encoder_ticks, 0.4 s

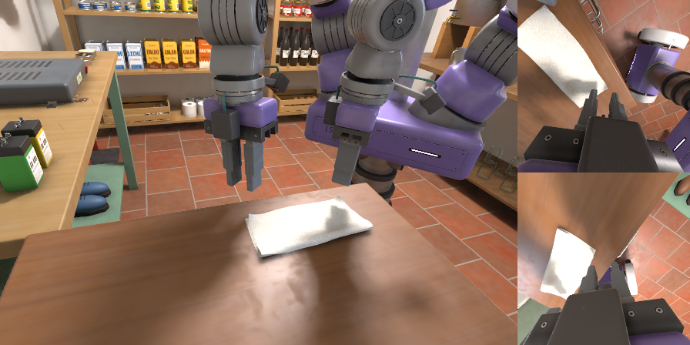R joints -2 36 -4 99 -15 42 13, 497 -170 877, 6 13 -99, -6 -99 -14, 26. L joints -23 43 9 105 -32 48 -32, 403 -37 884, 0 0 -100, -100 -4 0, 23. Torso joints 169. Camera 835 11 1137, -76 -35 -54, -45 89 6
2022,2456,2000,3174,1880,2529,2191,26,1785,2532,2155,3245,1681,2598,1683,23,169

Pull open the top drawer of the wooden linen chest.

2254,2385,2107,3300,2043,2390,2025,37,1785,2532,2154,3245,1681,2598,1683,23,169
